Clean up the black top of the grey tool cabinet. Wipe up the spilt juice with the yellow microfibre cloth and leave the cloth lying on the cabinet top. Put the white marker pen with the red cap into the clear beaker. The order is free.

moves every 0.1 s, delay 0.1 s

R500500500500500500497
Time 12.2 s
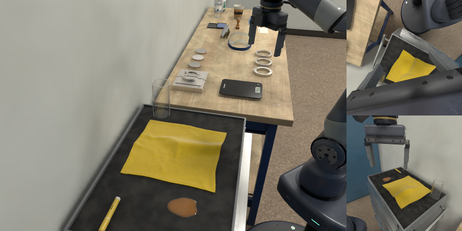C535 R574605493500600500550500414110e630575438

R495503497
R487509493500500500493
R478516489500498500500
R469523485500496500494
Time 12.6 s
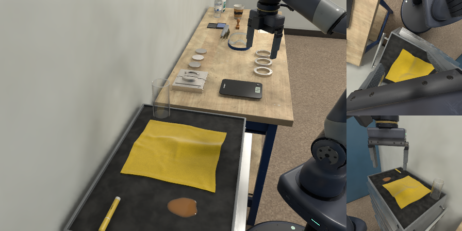C535 R570608491500600500551500414103e630575438

R464526482500494500500
R462527480500492500495
R462528480500490501500
R461528480499489501494
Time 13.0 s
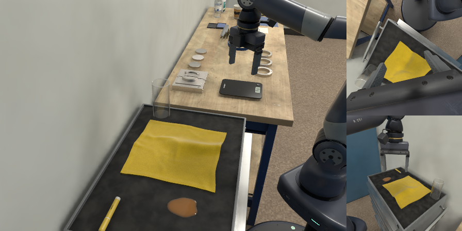C535 R554620483501600500560500420092e626575441

R461528480499488501500
R461528481500488501495
R461529480500488501500
R462528480500488501494
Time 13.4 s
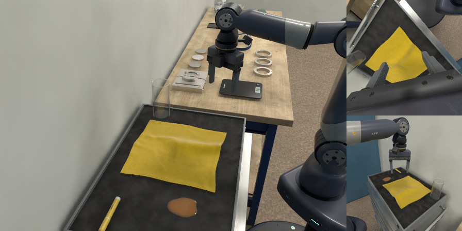C535 R535634474501600500574500433080e614576445

R461528480499488501500
R462528481499489500495
R462528481500489500500
R461528480500488501494
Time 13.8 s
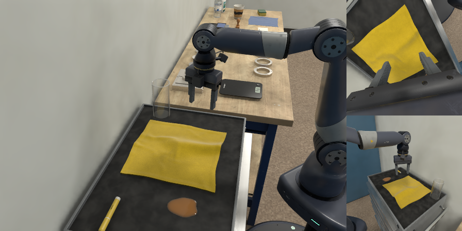C535 R520645466501600500584499446069e603579447

R463529481500488501500
R464533482500488501500
R471538485500488501500
R480543489500488501500
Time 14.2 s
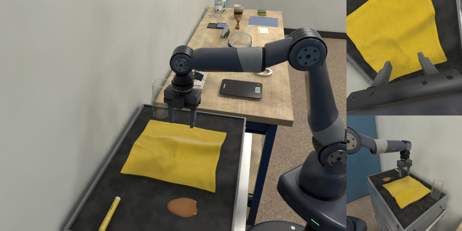C535 R504659458501600500593500462063e587585446

R489546494499491501500
R496547498499494501503
R500541501500496501500
R501531501500499500497
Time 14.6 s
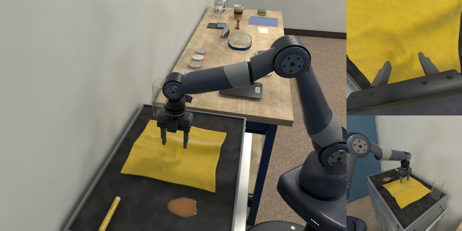C535 R499680456500600500597500474066e578590446

R502523500500500500500
R501518500
R501511500
hold
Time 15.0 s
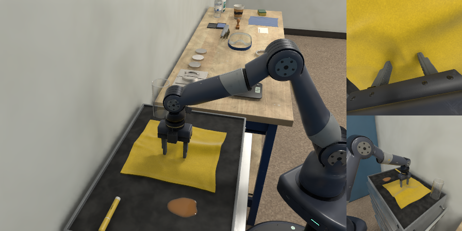C535 R499690456500600500597500475062e574593447

hold
hold
hold
hold
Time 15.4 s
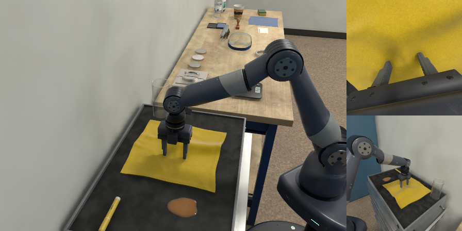C535 R499690456500600500597500475062e574593447

R501499500
hold
hold
hold
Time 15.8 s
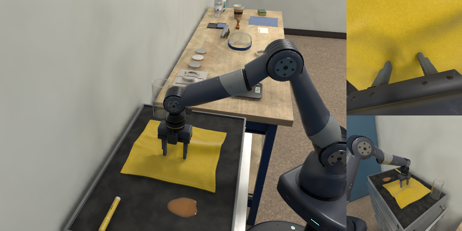C535 R499690456500600500597500475062e574593447

R501501500
R501502500500500500490
R501503500500500500490
R501504501500500500490
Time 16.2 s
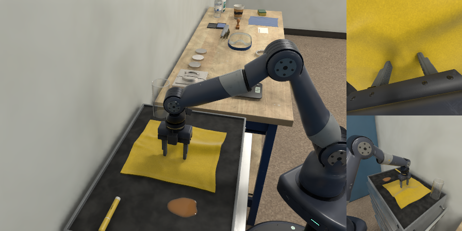C535 R499691456500600500597500475053e574593447

R501504501500500500490
R501504500500500500490
R501503500500500500490
R501503500500500500490
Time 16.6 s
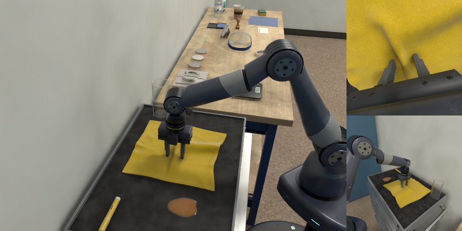C535 R500691456500600500597500475039e573593447

R501503500500500500490
R501503500500500500490
R500503500500500500490
R500503500500500500490
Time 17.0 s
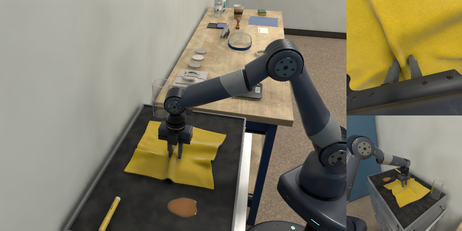C535 R500691456500600500597500475016e574593447

R501503500500500500492
R501503500500500500493
R501504500500500500495
R500503500500500499495
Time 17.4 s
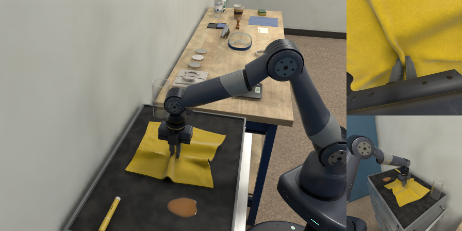C535 R500691456499600500597501475009e574593447

hold
R501503500500500500500
hold
hold
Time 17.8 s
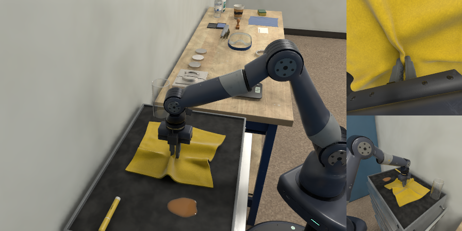C535 R500691456500600500597500475008e574593447

R501490500
R501479500
R501466500
R500456500
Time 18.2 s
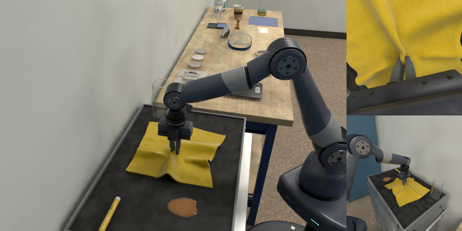C535 R500685456500600500597500475008e575592446

R500448500500501500500
R501447500500503500500
R501448500500504500500
R501447498500505500500
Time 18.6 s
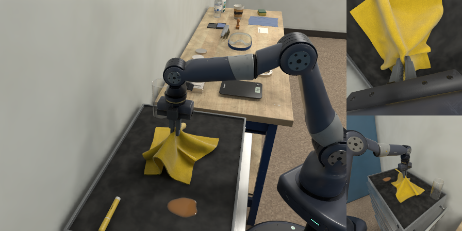C535 R500662456500600500596500472008e581588446

R502449492500507499500
R503451484500508500500
R504460473500508500500
R505467463499508500500
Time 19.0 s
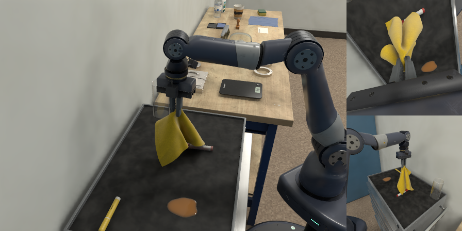C535 R500641451499600500592501462008e584586444

R506478455499508499500
R507487451500508499500
R507495448500507500500
R507500448499507500500
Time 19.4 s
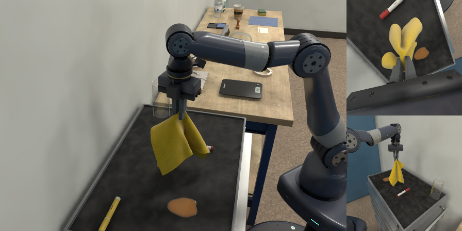C535 R502632431500600501587500451008e585586438

R507506449499507500500
R507514453499507500500
R506526460499508500500
R504537469500509500500
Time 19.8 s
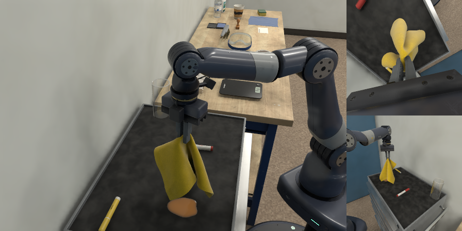C535 R505637409500600500581500441008e586586430

R503545481500508500500
R502549491499506500500
R501550498499505500500
R501551500500504500500
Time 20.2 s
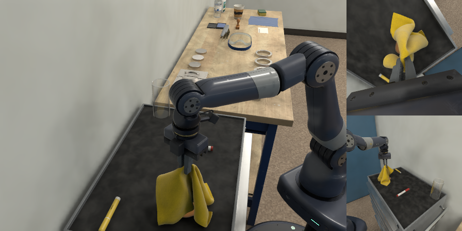C535 R506657401501600500574499433008e585587427

R501545501
R501539501
R500531501
R501527501
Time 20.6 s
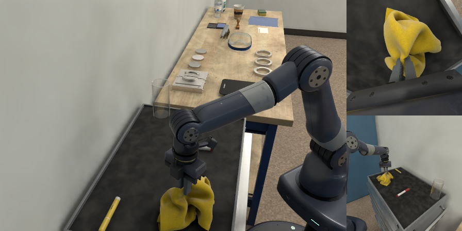C535 R506677401501600500572499431008e581589425

R501522501
R501516501
R501509500
hold
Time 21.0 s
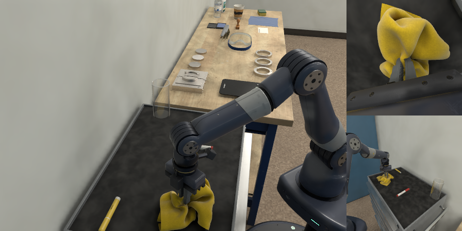C535 R506685402501600500572500431008e579591424

hold
hold
hold
hold
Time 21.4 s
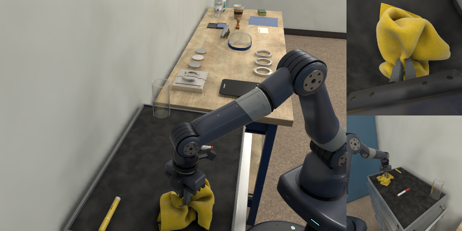C535 R506686401500600500572500431008e578591424

hold
hold
hold
R499501498
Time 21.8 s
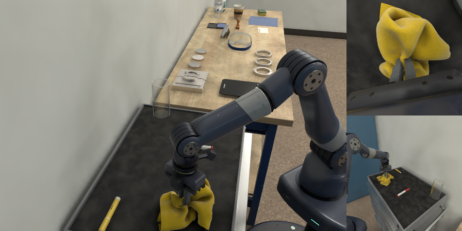C535 R506686401500600500572500431008e578591424

R496502492
R500502488
R513501489
R523501497
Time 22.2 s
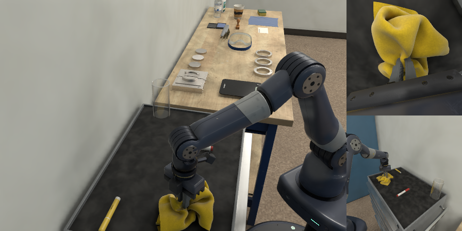C535 R506686398500600500572500431008e577592423

R522501511
R512502522
R497501526
R484501522
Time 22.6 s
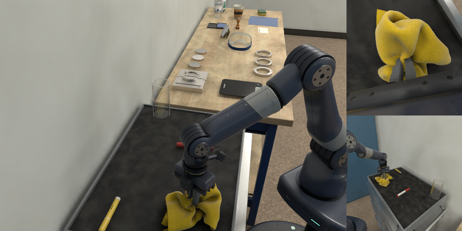C535 R512686403500600500572499431008e583588425

R475502513
R473502503
R475502492
R483502482
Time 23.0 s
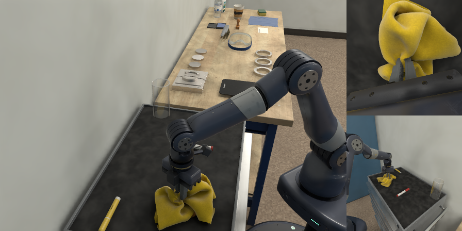C535 R501687406501600500572499431008e575594426

R496502476
R511502476
R522502482
R528501492499500500500
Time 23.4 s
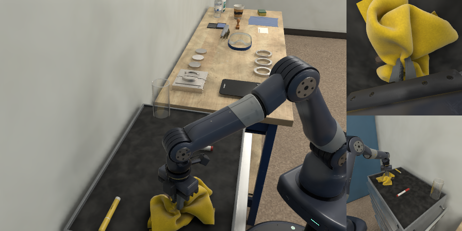C535 R502687397500600500572500431008e574595422

R529502504
R524502514
R512502523
R499502530
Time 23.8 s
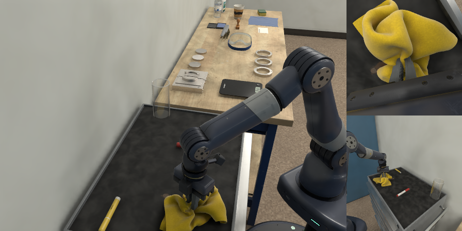C535 R512687400499600499572500431008e582589424

R484502532
R474502532
R469503533
R468503535
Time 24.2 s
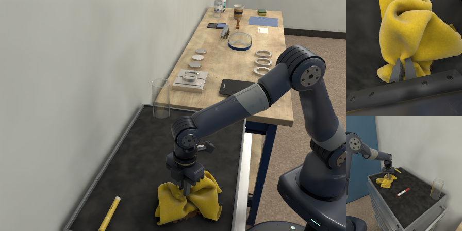C535 R505687413500600499572499431008e579590428

R468502536
R468503537
R469503537
R470503538
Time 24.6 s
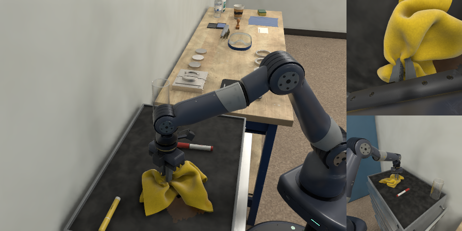C535 R491687427500600499572499431008e569596434

R471503539
R472503538
R474503537
R478503533
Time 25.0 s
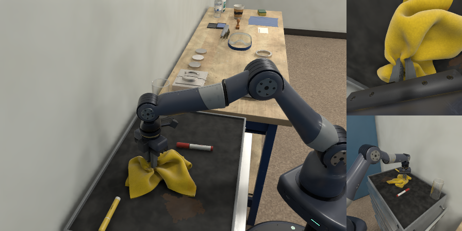C535 R478687443500600499572499431008e560605441

R484503525
R490503517
R496503509
R499503504
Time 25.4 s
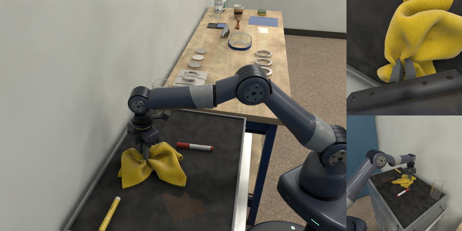C535 R472687452500600499572499431008e555612446

hold
R500503502501500500500
hold
R501499500500500500538
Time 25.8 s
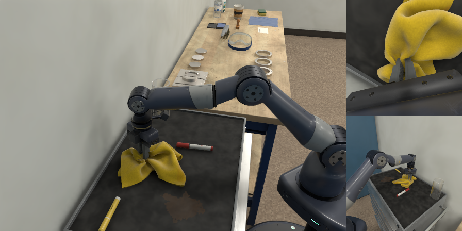C535 R472687452500600499572500431008e554613446

R501498501
R500496502501501500500
R500487502
R504475501
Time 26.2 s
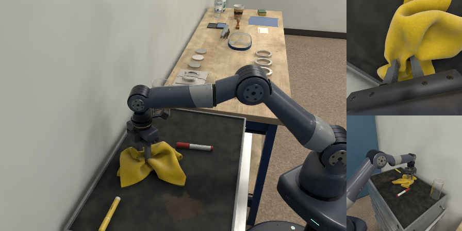C535 R472686453500600500572500430033e555612446

R511463503500502501500
R520462505500506504500
R530475508500513509500
R538487511501519513500
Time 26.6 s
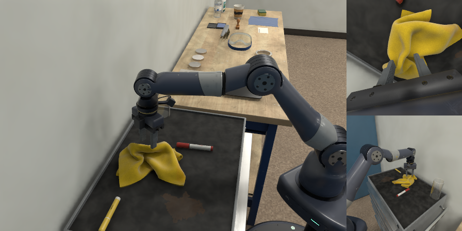C535 R478672454495600500567503426046e561604446

R544495512500523515500
R548501512497525516500
R550504513495526517500
R550504514494525518500
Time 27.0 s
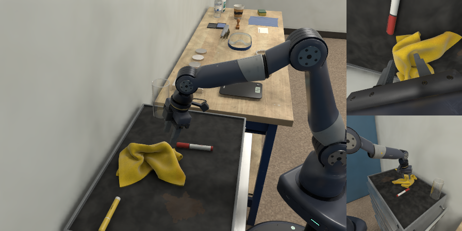C535 R497671459473596504534514407046e587585446

R550504514493525518500
R549505513492524517500
R546512512492520515500
R541518511493515512500
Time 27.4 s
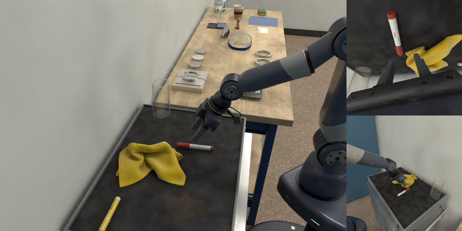C535 R518673465449586509495507400046e613576444

R530521508495509507500
R517521505499503503500
R507520503
R502517501
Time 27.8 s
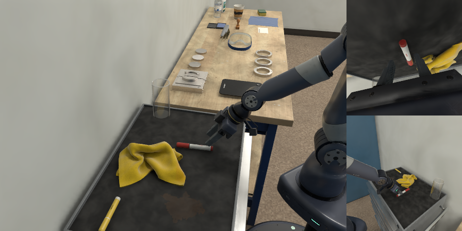C535 R530682468442581510483501401046e621575443

R500510500
R500503500
hold
hold
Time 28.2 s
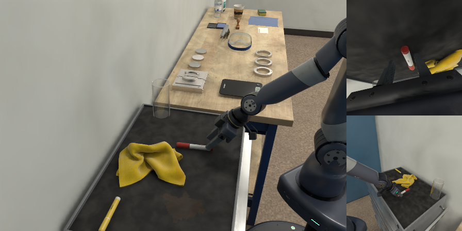C535 R530686468442581510484501401046e617576444

hold
hold
R499500499
hold
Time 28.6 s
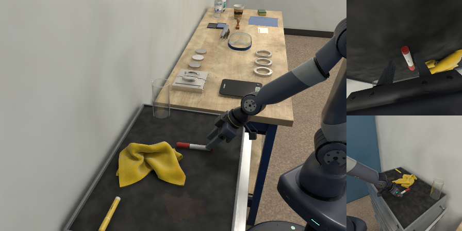C535 R530686468442581510484501401046e617576444

hold
hold
R500501500499500500503
R500503498
